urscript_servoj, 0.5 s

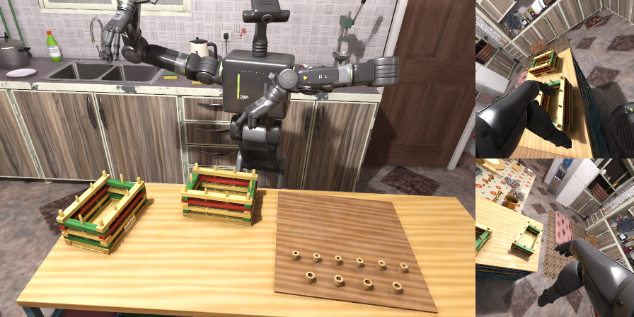R joints 147 76 -86 101 -85 114 -148, 309 -428 503, 0 0 -100, 99 -14 0, 96, tips 15 -12 123, 21 106 124, 4 106 125, -13 107 122, -28 104 102. L joints 122 48 -105 136 92 -47 35, 304 50 262, -1 -4 -100, -52 85 -3, 96, tips 15 13 123, 24 -106 124, 7 -106 125, -10 -40 66, -21 -39 59. Torso joints 351. Base. Camera 1331 257 806, -82 -21 -54, -26 97 2
servoj([2.5577, 1.3328, -1.4958, 1.7693, -1.4846, 1.9852, -2.5850]) # right
rq_move(0) # right
set_thumb([0.015, -0.012, 0.123]) # right
set_index([0.021, 0.106, 0.124]) # right
set_middle([0.004, 0.106, 0.125]) # right
set_ring([-0.013, 0.107, 0.122]) # right
set_little([-0.028, 0.104, 0.102]) # right
servoj([2.1378, 0.8367, -1.8376, 2.3769, 1.5998, -0.8131, 0.6090]) # left
rq_move(0) # left
set_thumb([0.015, 0.013, 0.123]) # left
set_index([0.024, -0.106, 0.124]) # left
set_middle([0.007, -0.106, 0.125]) # left
set_ring([-0.010, -0.040, 0.066]) # left
set_little([-0.021, -0.039, 0.059]) # left
set_torso([0.351])
set_base([0.000, 0.000, 0.0000])

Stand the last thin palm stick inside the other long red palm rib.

halt
